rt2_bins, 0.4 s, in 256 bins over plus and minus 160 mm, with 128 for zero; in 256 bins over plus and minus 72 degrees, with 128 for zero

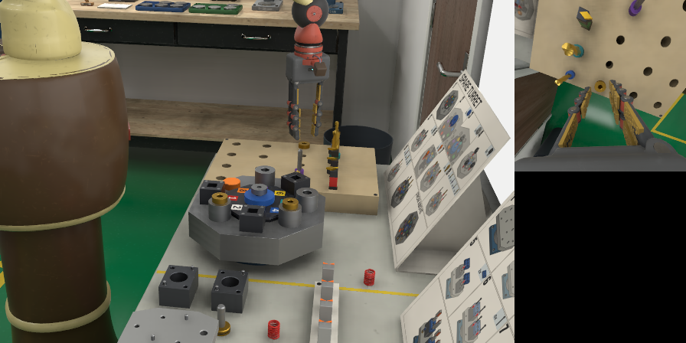R 614 -70 49, 1 0 -100, -100 -4 -1, 38. Base. Camera 119 -1421 572, 25 88 -41, 96 -26 2

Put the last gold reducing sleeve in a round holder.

0 129 127 109 128 128 128 223 128 128 128
